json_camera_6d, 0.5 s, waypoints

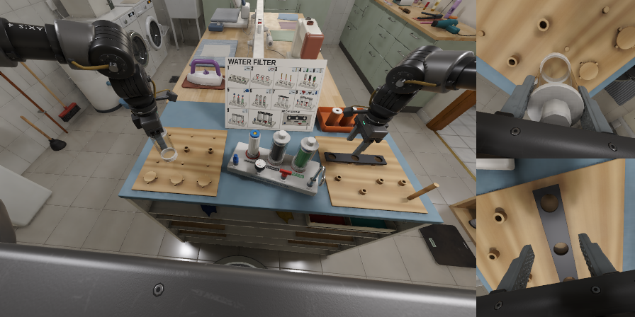R 433 -51 640, 0 59 80, 8 -80 59, 62. L -264 -67 590, 0 60 80, 44 72 -53, 56. Camera 1467, 0 -60 -80
{"right": {"position": [0.433, -0.051, 0.640], "rotation": [-0.997, -0.066, 0.051, 0.083, -0.802, 0.592], "gripper": 0.062}, "left": {"position": [-0.264, -0.067, 0.590], "rotation": [0.898, -0.352, 0.263, 0.440, 0.722, -0.535], "gripper": 0.056}}

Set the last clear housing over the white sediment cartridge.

{"right": {"position": [0.433, -0.051, 0.640], "rotation": [-0.997, -0.066, 0.050, 0.083, -0.802, 0.592], "gripper": 0.062}, "left": {"position": [-0.116, -0.143, 0.509], "rotation": [0.762, -0.521, 0.385, 0.648, 0.609, -0.457], "gripper": 0.046}}
